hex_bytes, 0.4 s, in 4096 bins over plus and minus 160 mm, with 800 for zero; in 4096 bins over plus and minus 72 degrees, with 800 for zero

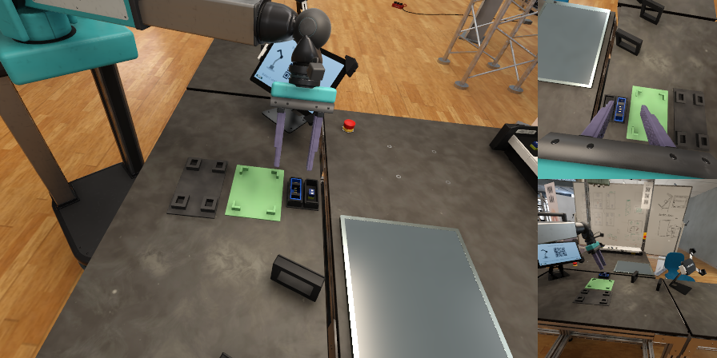R 89 454 508, -4 91 -42, -100 0 9, 61. Camera 1459, 5 71 70, 100 -8 0

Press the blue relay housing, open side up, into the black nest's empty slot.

82C8D16CA80080080086B
